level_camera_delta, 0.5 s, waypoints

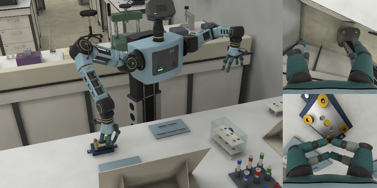R -189 940 1212, 3 100 -1, 42 0 91, 6, tips 19 -11 109, 19 11 109, -19 6 108, -19 -6 107. L 535 777 1733, 0 100 0, -81 0 -59, 112, tips 19 66 131, 19 -66 131, -19 -66 131, -19 66 131. Base. Camera 988, -2 48 88, 100 4 0

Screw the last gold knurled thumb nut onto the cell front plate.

R498500497500522500494t500506496i500491494m500494495r500506496 L500500500 B500500500
